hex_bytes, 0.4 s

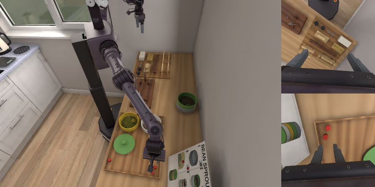R 18 881 299, 0 100 1, -99 0 17, 28. L -42 556 1263, 0 100 0, -33 0 95, 110. Base. Camera 956, -5 73 68, 100 7 0

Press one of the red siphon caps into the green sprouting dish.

8A47AC8D780980D81ABE2801804800800800800000800800800
